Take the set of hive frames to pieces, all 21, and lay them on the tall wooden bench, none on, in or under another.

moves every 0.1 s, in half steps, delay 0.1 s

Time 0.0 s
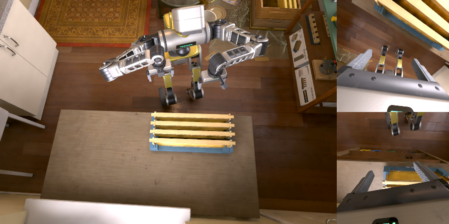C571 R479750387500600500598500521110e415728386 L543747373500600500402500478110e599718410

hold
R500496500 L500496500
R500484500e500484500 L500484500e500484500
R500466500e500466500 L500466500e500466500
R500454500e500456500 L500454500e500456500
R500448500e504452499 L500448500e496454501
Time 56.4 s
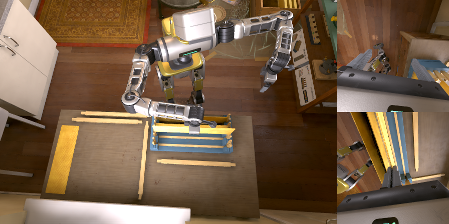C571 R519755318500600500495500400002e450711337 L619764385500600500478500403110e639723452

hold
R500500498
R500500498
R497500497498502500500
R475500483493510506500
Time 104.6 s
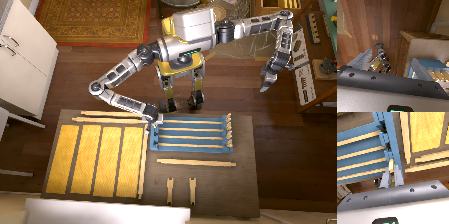C571 R467790332500600500400500505010e401733362 L619764385500600500478500403110e639724452

R500454502
R502434500
R501420498
R502418500
R500428500
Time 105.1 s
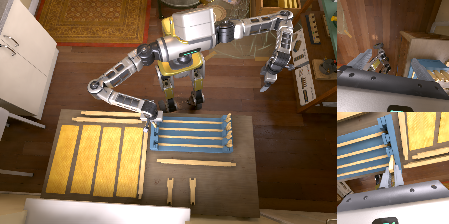C571 R467776332500600500400500505010e402730361 L619764385500600500478500403110e639724452

R500458500
R500488500
hold
hold
hold
R502500475495490505500
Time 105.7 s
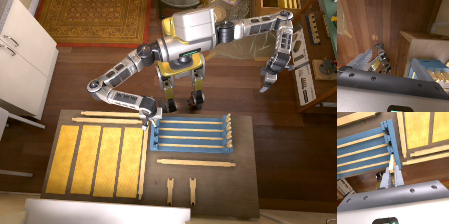C571 R467767333500600500400500505010e403728360 L619764385500600500478500403110e639724452

R502498448490480511500e521492476
R505498433487474515500
R505496427483472516500
R505496425483470516500
R506496422483470516500
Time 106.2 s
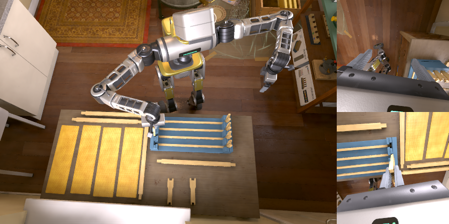C571 R468766319490599491401489487010e409727354 L619764385500600500478500403110e639723452

R508500422483470516500
R506500421483470516500
R506498422483472516500
R507498424483472516500
R512502427483470516500
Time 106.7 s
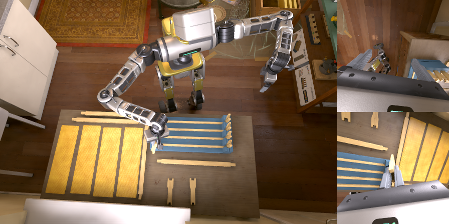C571 R470766298480594473411471464010e418726347 L619764385500600500478500403110e639723452

R514506431483470516500
R519514434483470516500
R524522437483470516500
R531530439483470516500e531508484
R536536442483470516500e532508486
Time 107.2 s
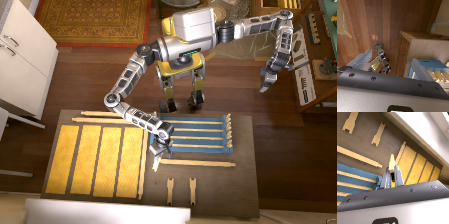C571 R474769279476585453430451447010e426727342 L619764385500600500478500403110e639723452

R538542446483468516500
R539548450483468516500
R542550453483470516500
R547552454485470516500
R547554456485470516500
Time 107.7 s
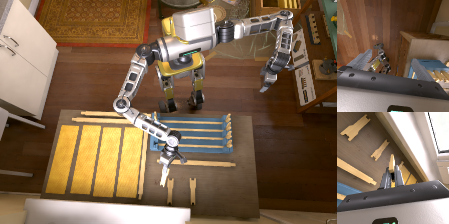C571 R484780264479573435457433439010e435732338 L619764385500600500478500403110e639723452

R545554454483470516500
R547554454483470516500
R547554454485470514500
R543554457487472513500
R537554465489476513500
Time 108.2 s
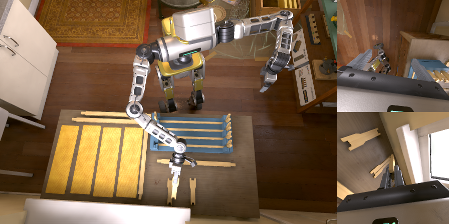C571 R497795251489560421485420442010e448740336 L619764385500600500478500403110e639723452

R524552480494484508500
R510544491496494501500
R501528498
R500514500500500500540
R500504500500500500540
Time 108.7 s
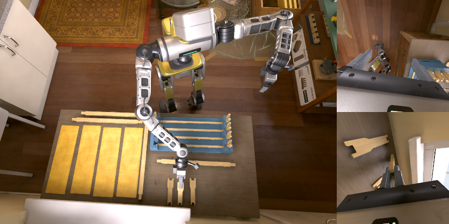C571 R502807246495554416497416446010e457748337 L619764385500600500478500403110e639723452

R502502501500500500540
R500502500500500500540
R500502500500500500540
R500500500500500500515
hold
